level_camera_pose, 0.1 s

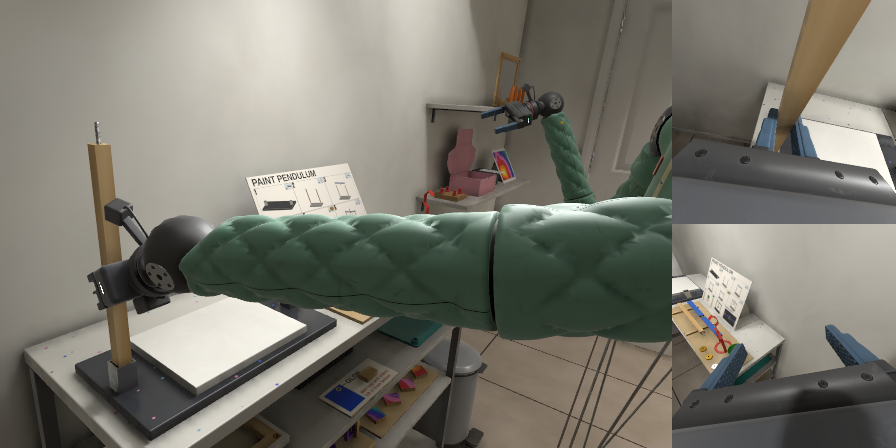R 547 57 1547, -94 34 -2, -15 -36 92, 110. L -304 286 568, -68 51 52, 61 0 79, 19. Base. Camera 465, 2 28 96, 100 -6 0
R637514637406534498485464592110 L424571392432551552561500579019 B500500500

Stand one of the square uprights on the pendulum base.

L424573392432551552561500579009
